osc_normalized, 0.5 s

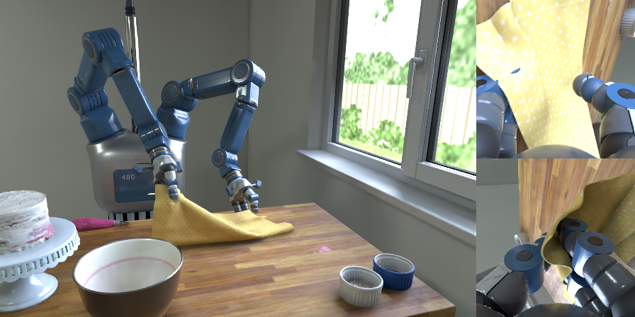R 556 93 158, 75 18 -64, -62 -15 -77, 0, tips 0 -5 117, 17 10 120, -17 9 120. L 476 345 48, 73 22 -65, 62 19 76, 34, tips 0 28 115, 15 -28 117, -15 -28 117. Camera 1453 34 469, -94 26 -23, 26 96 1

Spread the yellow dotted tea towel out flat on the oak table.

[0.000, 0.000, 0.000, 0.000, 0.000, 0.000, 1.00, 0.000, 0.000, 0.000, 0.000, 0.000, 0.000, 0.000, 0.000, 0.000, -0.033, 0.042, -0.019, 0.000, 0.001, 0.024, 0.48, 0.000, -0.004, -0.005, 0.005, 0.018, -0.001, -0.005, 0.017, -0.001]
